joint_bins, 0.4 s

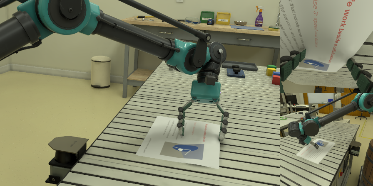R joints -44 61 109 -27 113 -45, 833 412 815, 0 -57 -82, 99 -9 7, 103. Camera 831 -474 1201, -19 94 -30, 97 22 6

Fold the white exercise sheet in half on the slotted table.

124 117 136 117 116 140 227
